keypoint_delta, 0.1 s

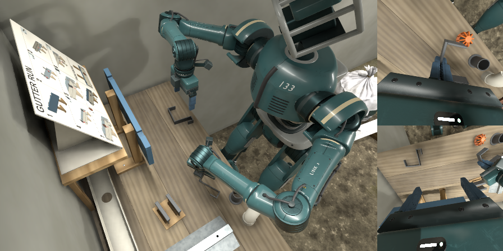R -13 728 665, -1 100 -3, 51 -2 -86, 97. L 67 939 469, 11 97 24, 86 3 -50, 4. Base. Camera 1043, 0 80 59, 100 0 0

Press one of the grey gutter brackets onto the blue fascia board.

R522500482500501426481492512 L498489498507489532511492518
